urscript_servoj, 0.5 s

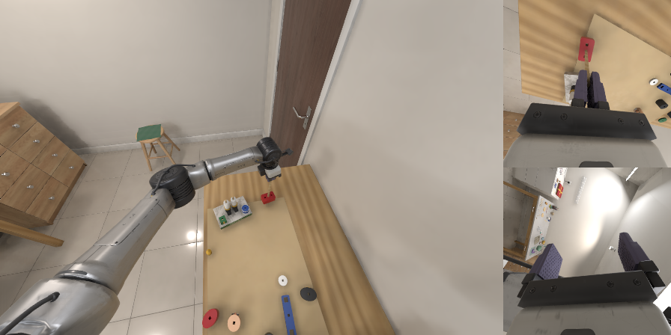R joints 139 6 9 103 143 -54 102, -157 -241 988, -85 49 -20, -41 -35 84, 94. L joints 66 23 -70 69 -114 83 -1, 651 140 237, 10 -10 -99, -68 -74 0, 6. Torso joints 489. Base. Head 25 51. Camera 229 32 832, 57 27 -78, 43 -90 0
servoj([2.4233, 0.1131, 0.1532, 1.7910, 2.5026, -0.9369, 1.7835]) # right
rq_move(0) # right
servoj([1.1599, 0.3968, -1.2222, 1.1966, -1.9834, 1.4521, -0.0154]) # left
rq_move(239) # left
set_torso([0.489])
set_base([0.000, 0.000, 0.0000])
set_head([0.4410, 0.8913])

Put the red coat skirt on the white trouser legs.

servoj([1.1851, 0.4320, -1.2094, 1.2608, -1.9635, 1.4986, 0.0165]) # left
rq_move(255) # left
